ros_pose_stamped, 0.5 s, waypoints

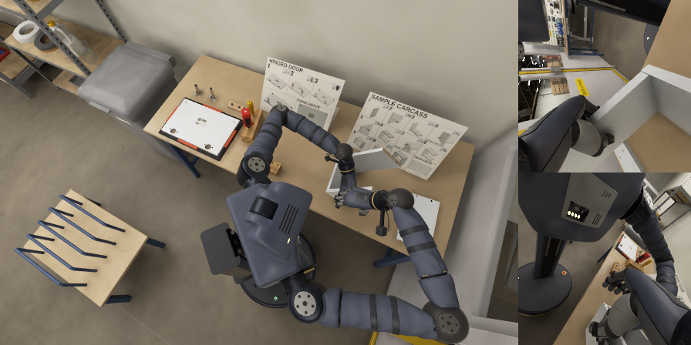R 347 -14 306, 0 0 -100, -68 73 0, 68, tips 15 5 124, 21 88 125, 4 88 125, -13 88 122, -28 90 109. L 451 49 154, 51 -49 -70, 78 61 14, 9, tips 15 -31 124, 21 -57 126, 4 -55 125, -12 -52 121, -26 -49 108. Base. Camera 39 -175 1282, 5 41 -91, 92 -37 -11
right_pose: {position: {x: 0.3473, y: -0.0141, z: 0.3058}, orientation: {x: -0.367, y: 0.930, z: -0.001, w: 0.002}}
right_gripper: {position: 0.0680}
right_thumb: {thumb_x: 0.0149, thumb_y: 0.0053, thumb_z: 0.1242}
right_index: {index_x: 0.0211, index_y: 0.0883, index_z: 0.1255}
right_middle: {middle_x: 0.0040, middle_y: 0.0885, middle_z: 0.1251}
right_ring: {ring_x: -0.0126, ring_y: 0.0883, ring_z: 0.1217}
right_little: {little_x: -0.0277, little_y: 0.0902, little_z: 0.1088}
left_pose: {position: {x: 0.4508, y: 0.0495, z: 0.1537}, orientation: {x: 0.428, y: 0.818, z: -0.107, w: 0.369}}
left_gripper: {position: 0.0094}
left_thumb: {thumb_x: 0.0153, thumb_y: -0.0313, thumb_z: 0.1244}
left_index: {index_x: 0.0215, index_y: -0.0567, index_z: 0.1257}
left_middle: {middle_x: 0.0045, middle_y: -0.0547, middle_z: 0.1251}
left_ring: {ring_x: -0.0117, ring_y: -0.0517, ring_z: 0.1214}
left_little: {little_x: -0.0264, little_y: -0.0493, little_z: 0.1077}
base: {forward: 0.0000, left: 0.0000, turn_left: 0.000}

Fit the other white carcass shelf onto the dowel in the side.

right_pose: {position: {x: 0.3477, y: -0.0141, z: 0.3064}, orientation: {x: -0.367, y: 0.930, z: -0.002, w: 0.002}}
right_gripper: {position: 0.0685}
right_thumb: {thumb_x: 0.0150, thumb_y: 0.0054, thumb_z: 0.1242}
right_index: {index_x: 0.0209, index_y: 0.0889, index_z: 0.1258}
right_middle: {middle_x: 0.0040, middle_y: 0.0886, middle_z: 0.1250}
right_ring: {ring_x: -0.0125, ring_y: 0.0885, ring_z: 0.1217}
right_little: {little_x: -0.0276, little_y: 0.0904, little_z: 0.1093}
left_pose: {position: {x: 0.4896, y: 0.0122, z: 0.1337}, orientation: {x: 0.458, y: 0.865, z: -0.050, w: 0.199}}
left_gripper: {position: 0.0000}
left_thumb: {thumb_x: 0.0172, thumb_y: -0.0773, thumb_z: 0.0984}
left_index: {index_x: 0.0189, index_y: -0.0277, index_z: 0.1097}
left_middle: {middle_x: 0.0048, middle_y: -0.0459, middle_z: 0.1209}
left_ring: {ring_x: -0.0112, ring_y: -0.0472, ring_z: 0.1196}
left_little: {little_x: -0.0261, little_y: -0.0485, little_z: 0.1074}
base: {forward: 0.0000, left: 0.0000, turn_left: 0.001}
